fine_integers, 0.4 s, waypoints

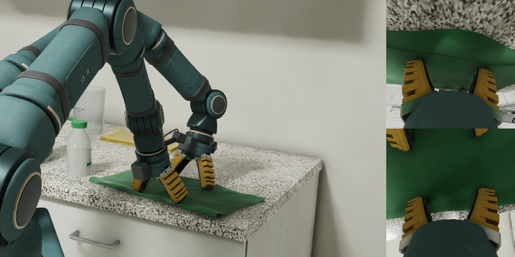R 442 334 892, 26 19 -95, 58 -82 0, 77. L 527 394 891, -30 -21 -93, 58 -82 0, 76. Camera 43 -948 1357, 33 91 -23, 94 -33 5
44177,33407,89165,-28637,-9079,-4723,7712,52721,39364,89133,28393,9027,-5392,7645

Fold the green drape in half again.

44100,33335,88918,-28628,-9079,-4750,6415,52542,39191,89040,28360,9018,-5452,6797
